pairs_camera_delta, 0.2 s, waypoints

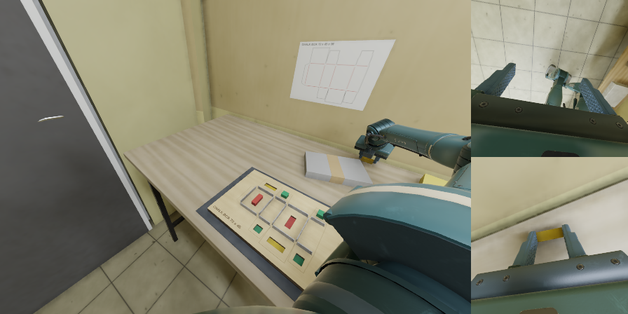R 593 4 700, 45 47 76, 64 44 -64, 43. L -492 257 149, 0 82 57, 62 -44 65, 110. Base. Head -34 35. Camera 423, 0 -82 -57

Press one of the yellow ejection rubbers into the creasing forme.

R: position x=+0 y=-2 z=-1 rotation rx=+0.0 ry=-0.1 rz=+0.0 grip=-10 | base forward=+0 left=+0 turn_left=+0.0
